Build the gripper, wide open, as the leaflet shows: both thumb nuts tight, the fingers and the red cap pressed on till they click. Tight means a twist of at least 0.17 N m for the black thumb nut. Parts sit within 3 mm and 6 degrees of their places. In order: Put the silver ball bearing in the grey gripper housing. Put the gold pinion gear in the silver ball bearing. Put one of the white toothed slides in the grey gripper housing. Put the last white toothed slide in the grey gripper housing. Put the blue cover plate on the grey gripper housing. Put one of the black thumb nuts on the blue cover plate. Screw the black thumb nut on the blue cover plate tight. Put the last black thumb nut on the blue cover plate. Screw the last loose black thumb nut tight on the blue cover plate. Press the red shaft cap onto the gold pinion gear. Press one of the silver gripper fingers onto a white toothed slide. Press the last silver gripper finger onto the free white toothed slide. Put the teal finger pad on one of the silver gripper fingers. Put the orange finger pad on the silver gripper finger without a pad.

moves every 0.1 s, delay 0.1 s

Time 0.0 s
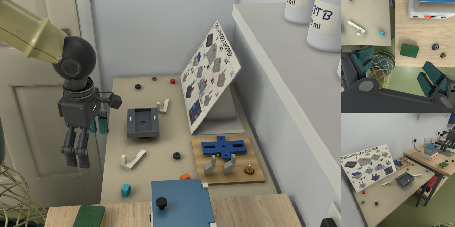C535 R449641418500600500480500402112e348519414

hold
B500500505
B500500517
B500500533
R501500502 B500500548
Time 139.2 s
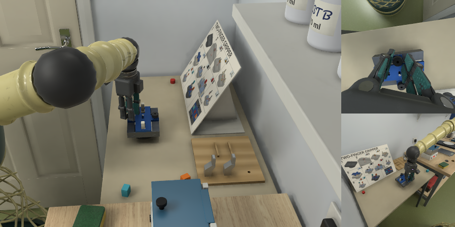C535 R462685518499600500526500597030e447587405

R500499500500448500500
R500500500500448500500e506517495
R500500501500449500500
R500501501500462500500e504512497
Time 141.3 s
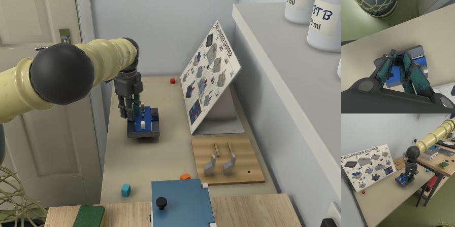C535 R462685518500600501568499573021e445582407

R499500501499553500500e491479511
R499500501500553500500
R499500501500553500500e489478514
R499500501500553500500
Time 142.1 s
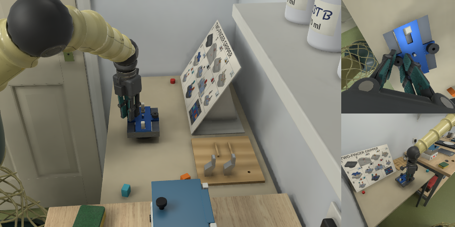C535 R462685518501600501569500428021e434561420

R499500501500553501500e482475526
R499500501500553501500e481476527
R499500501499554500500e479476530
R498500501499553500500
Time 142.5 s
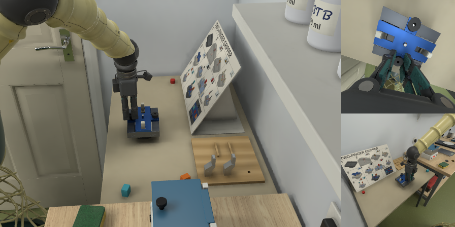C535 R462685518500600500494500400021e426551432

R499500501499553500500e476477535
R499500501499553500500
R499500501500553500500e476481537
R499500501499554500500
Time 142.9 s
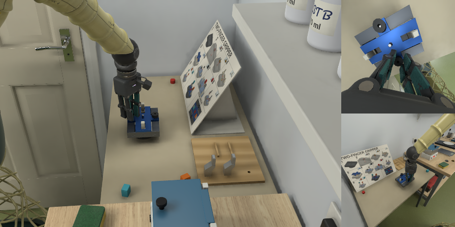C535 R463685518500600500423500436021e416541447

R499499501499553500500e475486539
R499499501499553500500
R499499501500546500500e478492534
R499499501499526500500
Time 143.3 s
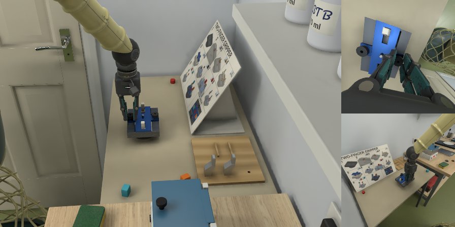C535 R463685518499600500400499503021e408537460

hold
hold
R499499501500499499514
R499499501500500499509
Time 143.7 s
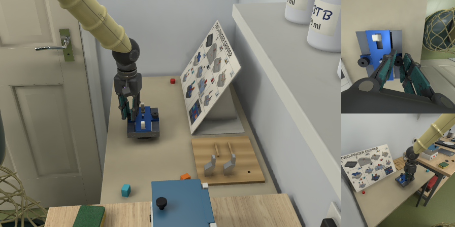C535 R463685518499600499403499526021e404536465

hold
R500500500500499500500
hold
R500500500500484500500e510503486
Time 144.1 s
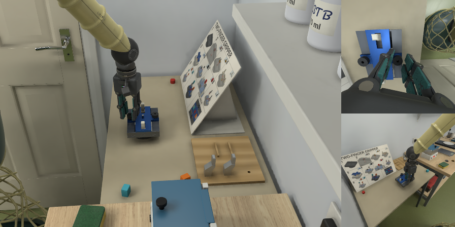C535 R462685518500600500403500526030e404536466

R499500500500462500500
R500501499500450500500e524511464
R500500500500448500500
R500500501500448500500e525515463
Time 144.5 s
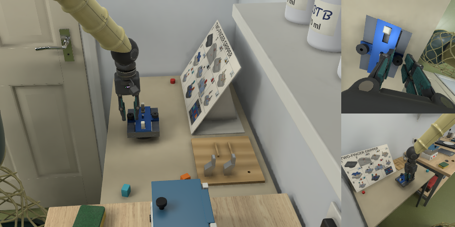C535 R462685518500600499402500478030e411538455

R500500501500448500500
R500500499500448500500e525520464
R500500500500448500500
R499500500500448500500e524524467
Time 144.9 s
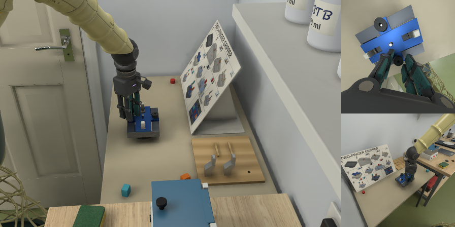C535 R462685518501600500457500410030e424548436

R499500501500449500500
R500501500500449500500e521526472
R500500500500448500500
R500500500500448500500e518527476
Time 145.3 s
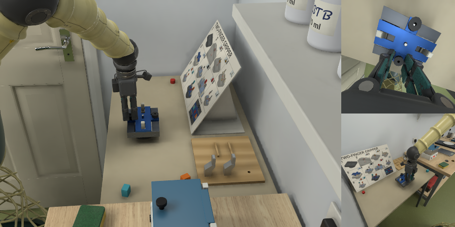C535 R462685518501600500534500406030e433559423

R500500501500448500500
R500501501500448500500e516526481
R500500500500448500500e515526482
R500500500500448500500e513525484
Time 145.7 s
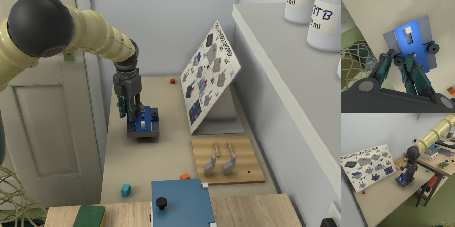C535 R462685518501600501592500460030e440570414

R500500500500448500500
R499501500500448500500e511523487
R500500500500448500500
R500500500500448500500e509520490
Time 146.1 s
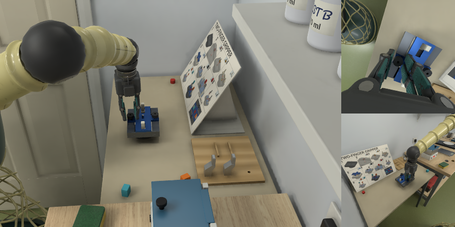C535 R462685518500600501596500528030e443578409

R500500500500448500500e509522490
R500500500500448500500
R500500501500448500500e508519494
R499500501500448500500
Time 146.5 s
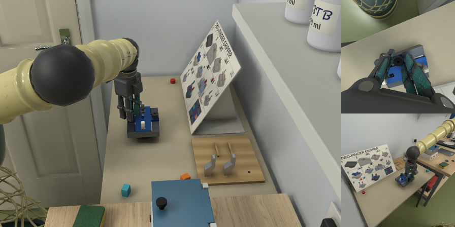C535 R462685518499600500537500593030e448589404

R500501500500449500500e506517494
R500500500500464500500
R500500500500485500500
R499500501
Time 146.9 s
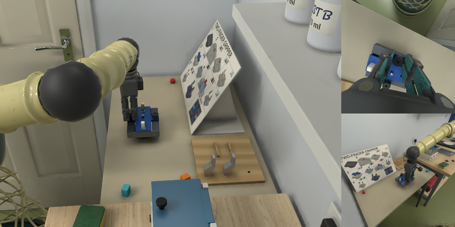C535 R462685517499600500478500598030e449593403

R499500501500500500470
hold
hold
hold
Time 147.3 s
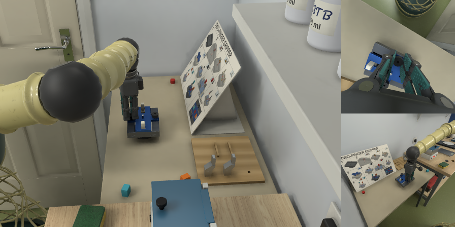C535 R462685518499600500475500597021e450593403

R499500501500501500500
R499500501500516500500e499496501
R499500501500538500500
R499500501500550500500e494484505
